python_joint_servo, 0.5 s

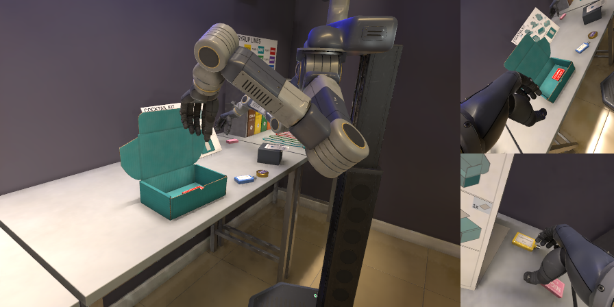R joints 52 36 -4 62 31 -61 -19, 531 -561 965, 22 18 -96, 86 -49 11, 70, tips 15 4 124, 21 89 125, 4 89 125, -12 90 122, -27 91 109. L joints 93 66 -55 97 -74 103 128, 349 386 1191, 5 -8 -100, -53 84 -9, 29, tips 15 -25 124, 21 -69 126, 4 -69 125, -12 -70 121, -27 -72 109. Torso joints 720. Base. Camera 146 1057 1368, 19 -93 -31, -98 -21 4
right.servo_j([0.900, 0.632, -0.077, 1.079, 0.537, -1.064, -0.336])
right.gripper.move(0.070)
right.move_thumb(0.015, 0.004, 0.124)
right.move_index(0.021, 0.089, 0.125)
right.move_middle(0.004, 0.089, 0.125)
right.move_ring(-0.012, 0.090, 0.122)
right.move_little(-0.027, 0.091, 0.109)
left.servo_j([1.626, 1.158, -0.962, 1.702, -1.288, 1.795, 2.238])
left.gripper.move(0.029)
left.move_thumb(0.015, -0.025, 0.124)
left.move_index(0.021, -0.069, 0.126)
left.move_middle(0.004, -0.069, 0.125)
left.move_ring(-0.012, -0.070, 0.121)
left.move_little(-0.027, -0.072, 0.109)
torso.move(0.720)
base.move(0.000, 0.000, 0.000)

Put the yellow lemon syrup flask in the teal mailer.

right.servo_j([0.770, 0.846, -0.080, 0.658, 0.543, -0.820, -0.335])
right.gripper.move(0.069)
right.move_thumb(0.015, 0.005, 0.124)
right.move_ring(-0.012, 0.089, 0.122)
right.move_little(-0.027, 0.091, 0.108)
left.servo_j([1.628, 1.158, -0.961, 1.704, -1.287, 1.796, 2.239])
left.gripper.move(0.030)
left.move_thumb(0.015, -0.024, 0.124)
left.move_little(-0.027, -0.073, 0.109)
